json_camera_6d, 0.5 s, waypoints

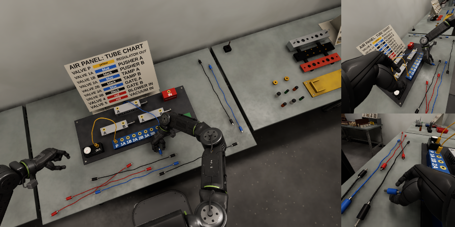R -60 198 1199, 21 79 58, -96 29 -5, 14, tips 12 20 104, 12 58 106, 6 37 62, -9 34 55, -19 34 49. L -399 183 832, 41 41 81, -26 91 -33, 14, tips 12 -21 105, 13 -58 105, 5 -37 62, -8 -34 55, -18 -33 50. Base. Camera 1220, -1 -35 -94
{"right": {"position": [-0.060, 0.198, 1.199], "rotation": [0.202, 0.547, -0.812, -0.957, 0.286, -0.046], "gripper": 0.014, "thumb": [0.012, 0.020, 0.104], "index": [0.012, 0.058, 0.106], "middle": [0.006, 0.037, 0.062], "ring": [-0.009, 0.034, 0.055], "little": [-0.019, 0.034, 0.049]}, "left": {"position": [-0.399, 0.183, 0.832], "rotation": [0.874, 0.073, -0.480, -0.257, 0.908, -0.331], "gripper": 0.014, "thumb": [0.012, -0.021, 0.105], "index": [0.013, -0.058, 0.105], "middle": [0.005, -0.037, 0.062], "ring": [-0.008, -0.034, 0.055], "little": [-0.018, -0.033, 0.050]}, "base": [0.000, 0.000, 0.000]}

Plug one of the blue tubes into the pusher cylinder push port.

{"right": {"position": [-0.059, 0.207, 1.213], "rotation": [0.203, 0.552, -0.809, -0.957, 0.288, -0.044], "gripper": 0.014, "thumb": [0.012, 0.021, 0.105], "index": [0.012, 0.058, 0.106], "middle": [0.006, 0.037, 0.062], "ring": [-0.009, 0.034, 0.055], "little": [-0.018, 0.034, 0.049]}, "left": {"position": [-0.399, 0.183, 0.832], "rotation": [0.874, 0.073, -0.481, -0.257, 0.908, -0.331], "gripper": 0.014, "thumb": [0.012, -0.020, 0.105], "index": [0.012, -0.058, 0.105], "middle": [0.005, -0.036, 0.062], "ring": [-0.008, -0.034, 0.056], "little": [-0.018, -0.033, 0.050]}, "base": [0.000, 0.000, 0.000]}
